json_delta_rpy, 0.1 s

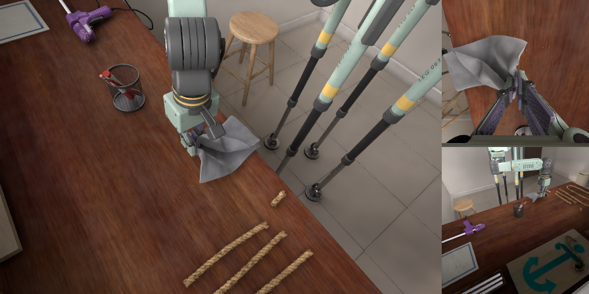R 474 488 839, -1 0 -100, 71 71 0, 5. Camera 409 791 1312, 0 -54 -84, -98 -16 10

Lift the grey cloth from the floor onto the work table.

{"arm": {"position": {"x": 5.5, "y": 7.0, "z": -0.5}}}
